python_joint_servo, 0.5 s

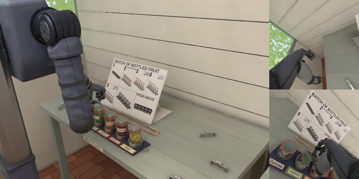R joints 0 8 -60 113 -32 -85 58, 339 29 132, 6 0 -100, 100 0 6, 3, tips 18 33 107, 19 58 109, 6 45 62, -10 43 56, -22 41 51. L joints 72 108 -91 132 47 -53 66, 368 471 320, 0 0 -100, -91 -42 0, 69, tips 16 -5 125, 23 -88 125, 7 -89 126, -10 -40 66, -21 -39 60. Torso joints 920. Base. Camera -304 -963 700, 62 68 -40, 72 -69 -6
right.servo_j([-0.008, 0.135, -1.053, 1.981, -0.551, -1.489, 1.007])
right.gripper.move(0.003)
right.move_thumb(0.018, 0.033, 0.107)
right.move_index(0.019, 0.058, 0.109)
right.move_middle(0.006, 0.045, 0.062)
right.move_ring(-0.010, 0.043, 0.056)
right.move_little(-0.022, 0.041, 0.051)
left.servo_j([1.264, 1.892, -1.583, 2.299, 0.828, -0.920, 1.149])
left.gripper.move(0.069)
left.move_thumb(0.016, -0.005, 0.125)
left.move_index(0.023, -0.088, 0.125)
left.move_middle(0.007, -0.089, 0.126)
left.move_ring(-0.010, -0.040, 0.066)
left.move_little(-0.021, -0.039, 0.060)
torso.move(0.920)
base.move(0.000, 0.000, 0.000)

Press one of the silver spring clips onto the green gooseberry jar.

right.servo_j([-0.006, 0.140, -1.018, 1.904, -0.477, -1.426, 1.005])
right.gripper.move(0.000)
right.move_thumb(0.020, 0.050, 0.097)
right.move_index(0.022, 0.041, 0.098)
right.move_middle(0.006, 0.044, 0.063)
right.move_ring(-0.010, 0.044, 0.056)
right.move_little(-0.021, 0.041, 0.051)
left.servo_j([1.264, 1.893, -1.583, 2.300, 0.828, -0.919, 1.149])
left.move_ring(-0.010, -0.041, 0.066)
left.move_little(-0.021, -0.039, 0.059)
